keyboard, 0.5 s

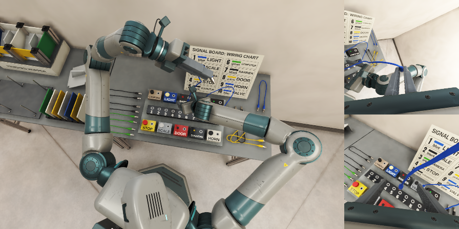R 85 912 418, -16 82 55, 96 0 28, 100. L 115 554 348, 85 50 -14, 46 -85 -27, 13. Base. Camera 1157, 0 94 35, 100 0 0

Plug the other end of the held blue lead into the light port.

R> d1 x94 L> x12
